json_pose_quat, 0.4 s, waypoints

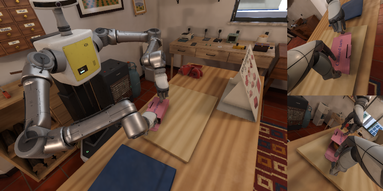R 619 -167 32, -1 18 -98, -1 98 18, 9, tips 17 31 122, 18 67 124, 7 47 80, -11 44 71. L 609 31 75, -6 9 -99, -58 81 11, 25, tips 14 -21 134, 16 -78 134, 6 -47 80, -11 -44 72. Base. Camera 824 -561 581, -38 70 -61, 90 42 -8
{"right": {"position": [0.619, -0.167, 0.032], "rotation": [0.003, 0.005, -0.996, -0.088], "gripper": 0.009, "thumb": [0.017, 0.031, 0.122], "index": [0.018, 0.067, 0.124], "middle": [0.007, 0.047, 0.080], "ring": [-0.011, 0.044, 0.071]}, "left": {"position": [0.609, 0.031, 0.075], "rotation": [0.017, 0.308, -0.950, -0.052], "gripper": 0.025, "thumb": [0.014, -0.021, 0.134], "index": [0.016, -0.078, 0.134], "middle": [0.006, -0.047, 0.080], "ring": [-0.011, -0.044, 0.072]}, "base": [0.000, 0.000, 0.000]}

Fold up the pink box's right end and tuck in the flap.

{"right": {"position": [0.620, -0.166, 0.028], "gripper": 0.004, "thumb": [0.017, 0.036, 0.121], "index": [0.018, 0.065, 0.123], "middle": [0.006, 0.047, 0.080]}, "left": {"position": [0.607, 0.033, 0.065], "rotation": [0.022, 0.308, -0.949, -0.064], "gripper": 0.028, "index": [0.016, -0.084, 0.137]}, "base": [0.000, 0.001, 0.001]}
